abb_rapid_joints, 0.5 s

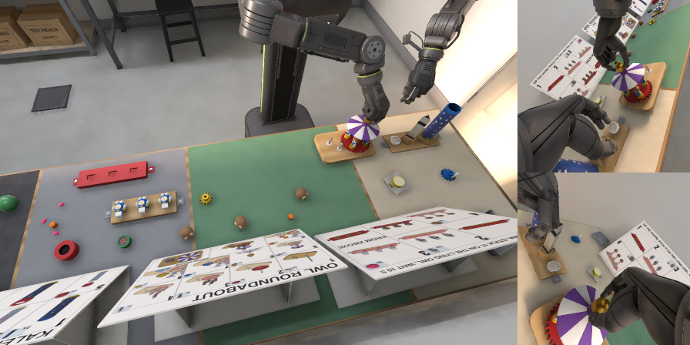R joints 105 15 -106 97 -114 60 -109, 544 54 146, 1 -1 -100, 94 35 1, 16, tips 15 20 105, 12 59 105, 6 37 60, -8 35 52, -18 33 48. L joints 118 66 -120 122 79 -47 31, 486 210 150, 0 0 -100, -86 51 -1, 26, tips 13 -20 105, 20 -58 105, 5 -59 105, -9 -34 55, -18 -34 49. Torso joints 633. Base. Camera 976 -424 726, -48 14 -87, 24 97 3
T_ROB_R: MoveAbsJ [105.2,15.2,-106.4,96.8,-113.5,60.3,-108.5], vmax, fine, tool0;
T_ROB_R: g_MoveTo 15.5;
T_ROB_R: Set_thumb [14.7,19.9,104.6];
T_ROB_R: Set_index [12.2,58.8,105.3];
T_ROB_R: Set_middle [5.7,37.3,59.8];
T_ROB_R: Set_ring [-8.3,35.3,52.4];
T_ROB_R: Set_little [-18.4,33.5,47.5];
T_ROB_L: MoveAbsJ [117.9,66.1,-119.5,122.2,79.0,-47.3,30.7], vmax, fine, tool0;
T_ROB_L: g_MoveTo 26.2;
T_ROB_L: Set_thumb [12.9,-19.8,104.5];
T_ROB_L: Set_index [20.3,-58.4,105.3];
T_ROB_L: Set_middle [4.9,-58.8,105.1];
T_ROB_L: Set_ring [-8.5,-34.0,55.2];
T_ROB_L: Set_little [-18.4,-33.5,49.2];
Set_torso [632.6];
Set_base [0.0,0.0,0.0];

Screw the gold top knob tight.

T_ROB_R: g_MoveTo 2.4;
T_ROB_R: Set_thumb [1.4,30.1,104.4];
T_ROB_R: Set_index [24.6,49.1,104.5];
T_ROB_R: Set_middle [5.6,37.2,59.4];
T_ROB_R: Set_ring [-8.4,35.3,52.0];
T_ROB_R: Set_little [-18.0,34.0,47.1];
T_ROB_L: g_MoveTo 26.5;
T_ROB_L: Set_thumb [12.2,-19.4,104.6];
T_ROB_L: Set_middle [4.9,-59.1,105.1];
T_ROB_L: Set_ring [-8.6,-34.3,54.6];
T_ROB_L: Set_little [-18.1,-33.5,48.9];
Set_base [-0.1,0.1,0.0];
